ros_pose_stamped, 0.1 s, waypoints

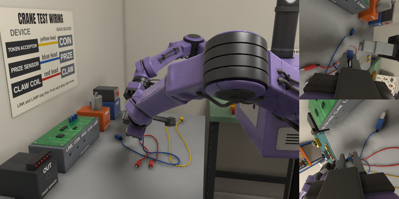R 507 -37 105, 24 66 -72, -26 -67 -70, 26. L 476 6 80, 17 -74 -65, -24 -67 70, 15. Base. Camera 378 843 433, 6 -96 -28, -100 -7 0
right_pose: {position: {x: 0.5071, y: -0.0375, z: 0.1052}, orientation: {x: -0.911, y: 0.166, z: -0.063, w: 0.372}}
right_gripper: {position: 0.0258}
left_pose: {position: {x: 0.4764, y: 0.0057, z: 0.0797}, orientation: {x: 0.904, y: -0.078, z: 0.130, w: 0.401}}
left_gripper: {position: 0.0149}
base: {forward: 0.0000, left: 0.0000, turn_left: 0.000}

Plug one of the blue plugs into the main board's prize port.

right_pose: {position: {x: 0.5102, y: -0.0875, z: 0.1251}, orientation: {x: -0.935, y: 0.232, z: -0.026, w: 0.268}}
left_pose: {position: {x: 0.5063, y: 0.0076, z: 0.0798}, orientation: {x: 0.948, y: -0.074, z: 0.160, w: 0.265}}
left_gripper: {position: 0.0000}
base: {forward: 0.0005, left: 0.0000, turn_left: 0.000}
